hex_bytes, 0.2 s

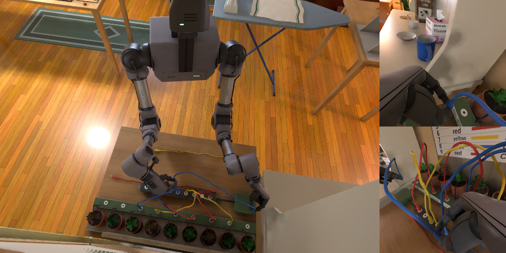R -39 1013 272, 58 73 38, 33 21 -92, 0, tips 8 39 123, 21 55 126, 5 45 62, -12 43 56, -28 40 51. L 321 1036 162, -30 73 -62, -95 -21 21, 0, tips 15 -37 124, 21 -57 125, 5 -45 63, -12 -43 55, -28 -40 51. Base. Camera 1158, 3 87 48, 100 -3 0

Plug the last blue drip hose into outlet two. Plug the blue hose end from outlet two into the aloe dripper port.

800800800800800800FFF80080080080080080080080080080080080080080080087F7D9958801808810FFF800800800800800800800800800800800800800800800800800800
